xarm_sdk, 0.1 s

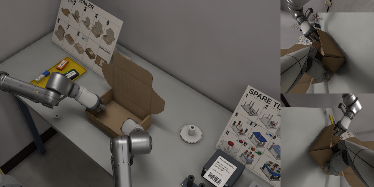R 631 -121 41, 58 1 -82, 6 100 5, 4, tips 17 41 133, 25 60 134, 7 61 134, -11 47 60. L 631 105 35, 58 2 -82, -6 100 -2, 4, tips 16 -37 134, 25 -57 136, 7 -58 136, -11 -47 60. Base. Camera 61 -630 1202, 49 42 -76, 65 -76 0
right.set_servo_cartesian([630.8, -120.6, 41.5, 176.5, 35.0, 174.7])
right.set_gripper_position(30)
right.move_thumb(17.1, 40.8, 132.8)
right.move_index(25.3, 59.9, 133.9)
right.move_middle(6.5, 61.4, 134.2)
right.move_ring(-10.7, 47.2, 60.0)
left.set_servo_cartesian([631.2, 105.5, 35.0, -178.7, 35.3, -175.6])
left.set_gripper_position(36)
left.move_thumb(16.3, -36.8, 133.7)
left.move_index(24.6, -56.5, 135.6)
left.move_middle(7.2, -58.1, 135.6)
left.move_ring(-11.4, -46.7, 60.0)
base.move(0.0, 0.0, 0.0)

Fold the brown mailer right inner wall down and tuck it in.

right.set_servo_cartesian([631.8, -120.5, 40.6, 176.3, 34.9, 174.5])
right.set_gripper_position(0)
right.move_thumb(19.9, 69.6, 119.4)
right.move_index(23.3, 49.9, 129.4)
right.move_middle(5.6, 46.5, 126.2)
right.move_ring(-10.7, 46.4, 60.3)
left.set_servo_cartesian([631.9, 105.1, 30.6, -178.7, 35.1, -175.6])
left.set_gripper_position(0)
left.move_thumb(13.4, -56.0, 126.8)
left.move_index(23.2, -47.0, 131.7)
left.move_middle(6.8, -54.1, 134.1)
left.move_ring(-11.3, -46.7, 59.9)
base.move(0.0, -0.1, 0.0)
